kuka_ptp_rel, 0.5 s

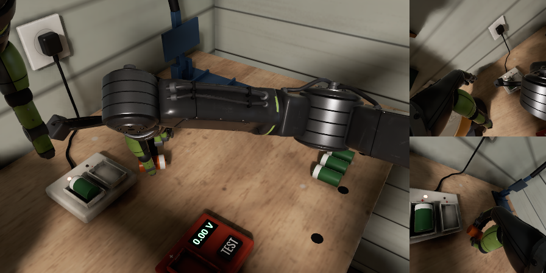R joints 72 19 -62 82 29 -114 81, 585 -163 920, -8 -8 -99, 73 -68 0, 20, tips 15 29 124, 24 64 125, 6 64 125, -10 42 56, -22 42 51. L joints 109 15 -79 77 72 -92 60, 568 27 1128, 0 0 -100, -100 0 0, 96, tips 15 12 123, 21 -106 124, 4 -106 125, -13 -107 122, -28 -104 102. Torso joints 357. Camera 235 132 1337, 47 -62 -63, -81 -59 -3

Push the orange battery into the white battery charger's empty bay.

R: PTP_REL {A1 0.08, A2 1.43, A3 -0.07, A4 2.26, A5 0.57, A6 1.94, A7 -3.27}
R: GRIP(5.8)
